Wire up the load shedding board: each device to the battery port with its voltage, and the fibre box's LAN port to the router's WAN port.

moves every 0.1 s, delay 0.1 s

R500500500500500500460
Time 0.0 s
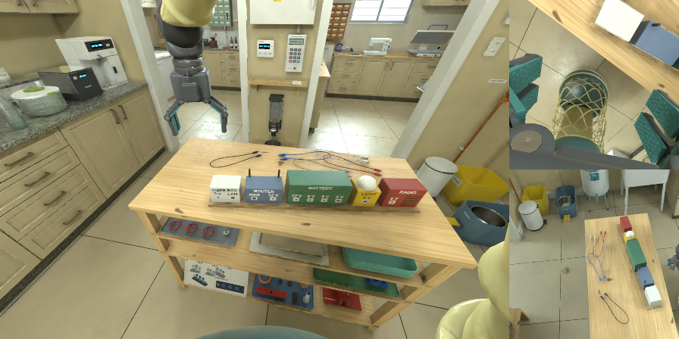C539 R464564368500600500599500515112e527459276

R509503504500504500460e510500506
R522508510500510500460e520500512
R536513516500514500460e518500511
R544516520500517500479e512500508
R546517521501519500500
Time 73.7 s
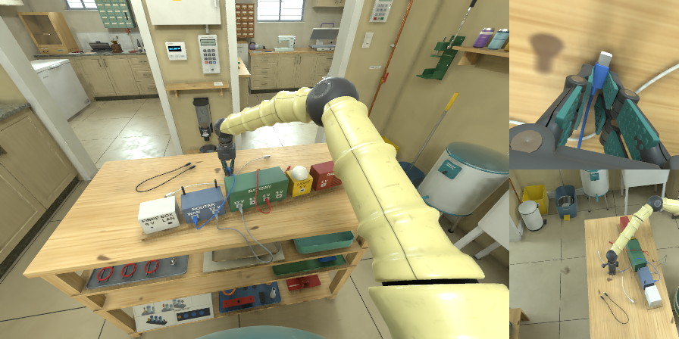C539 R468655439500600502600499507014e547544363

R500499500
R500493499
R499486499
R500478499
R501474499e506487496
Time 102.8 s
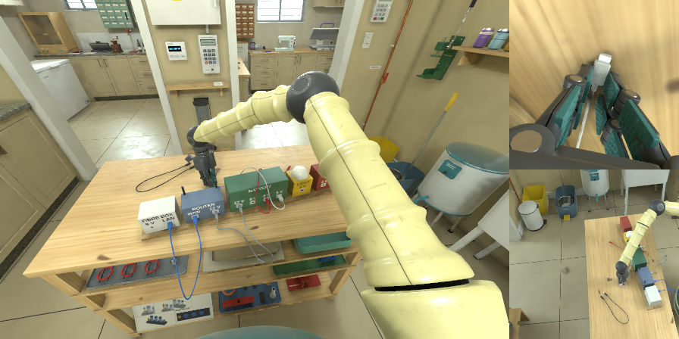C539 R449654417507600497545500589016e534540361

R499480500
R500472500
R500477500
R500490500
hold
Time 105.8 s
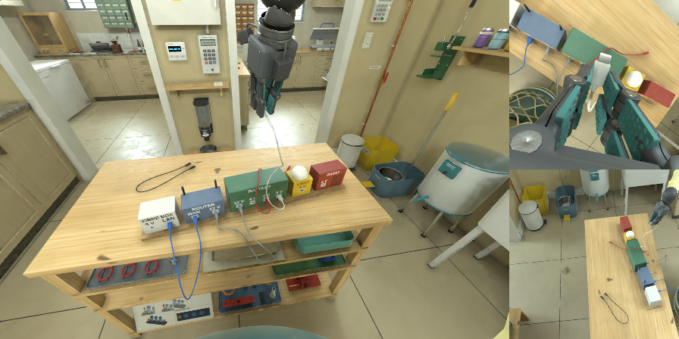C539 R508547365490594532587493549016e619482294

R539550481490506497500e534531505
R540550483490506497500e531527499
R543550483490506497500e531529497
R543550484490505498500e531531496
R540550488491505498500e529531497
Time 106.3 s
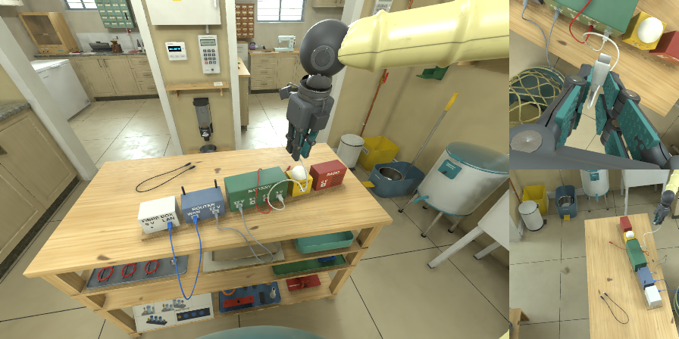C539 R531574355497599516592497540016e640500296

R537552494492505498500e526532500
R533555504493504498500e519531506
R529558515494503499500e513528511
R522557526e505524517
R517554533499501499500e495515522
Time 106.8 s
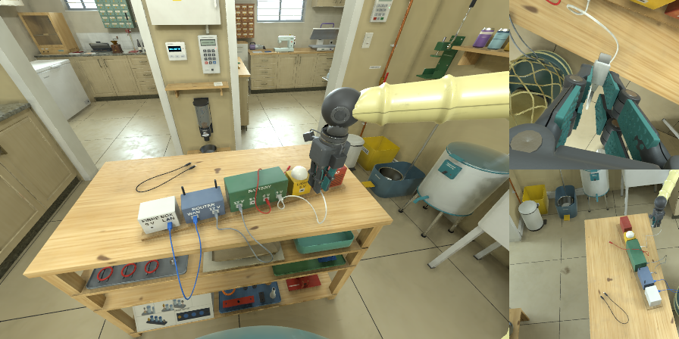C539 R550604357499600503594500533016e652518298

R512550537e489507524
R509546538e487508525
R506540534501500500500e488510524
R504535528e491511521
R502533522e490510520
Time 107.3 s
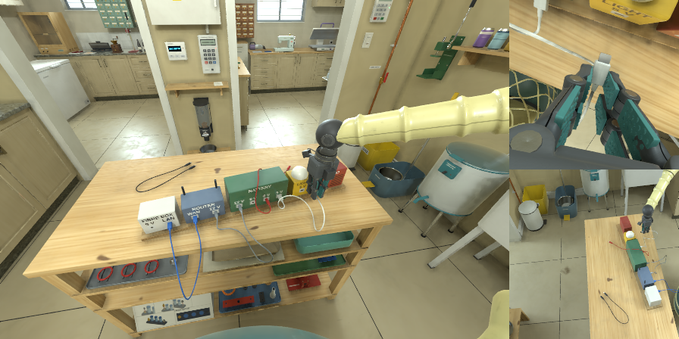C539 R556630376500600501595500532016e648524311

R499532518e490510519
R496529514e489509518
R495523510e490507515
R496512505
hold
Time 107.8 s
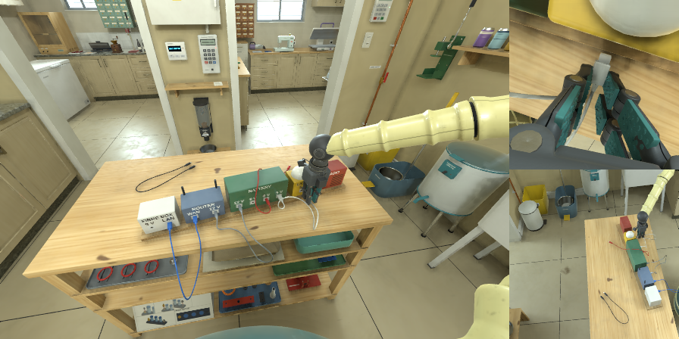C539 R555645383500600502595500532016e642529321

hold
hold
R499500501
R498500504
R497500506
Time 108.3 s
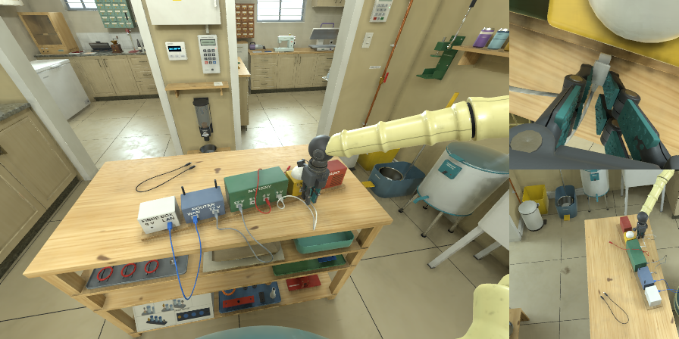C539 R555645384500600502595500532016e641530321

R497500506
R497500505
R497499505
R497499506
R497499507
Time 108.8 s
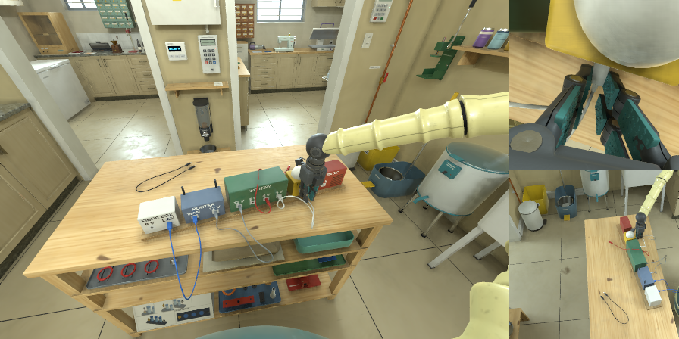C539 R553645387500600502595500532016e639529324

R496499508
R494500510
R494500511
R495500509
hold
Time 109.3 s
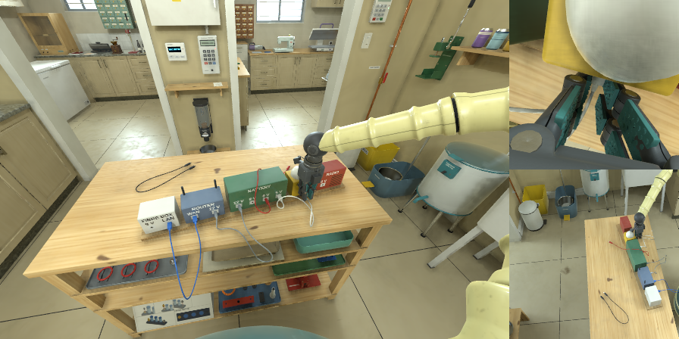C539 R552645389501600500595499532016e636529327

R497500505
R497500502e506503497
R497500502
hold
hold
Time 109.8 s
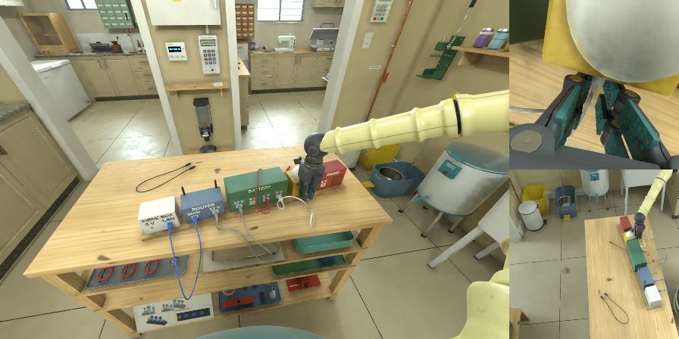C539 R553646389500600501595499532016e637530326

R497500503
R497499504
R497499506
R496499507
hold
R497500506
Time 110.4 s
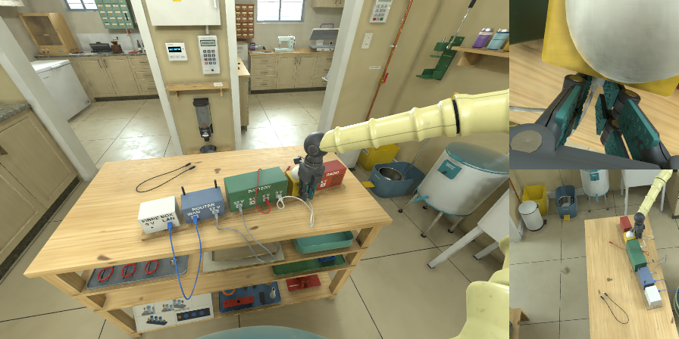C539 R553645389500600500595499532016e637530326

R497500503
R498500499
hold
R499499498
hold
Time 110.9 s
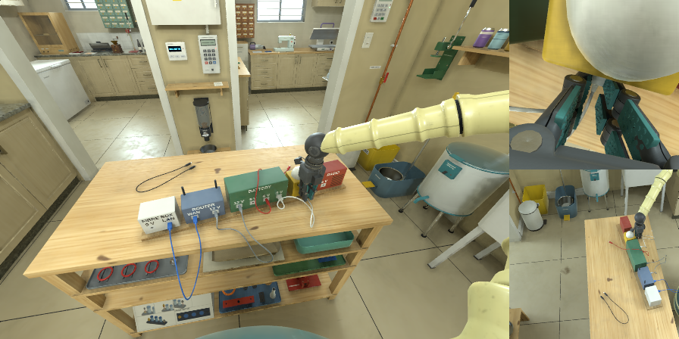C539 R553646388500600502595499532016e638529325

hold
R498499503
R497499506
R496500508
R496500510
R495500510
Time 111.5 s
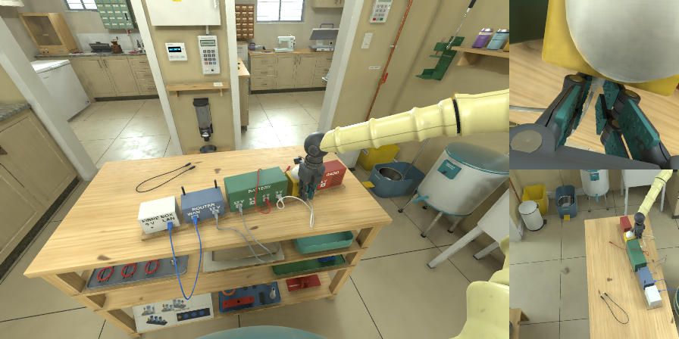C539 R553646389500600501595500532016e637529326

hold
hold
hold
R497500506
R498500503
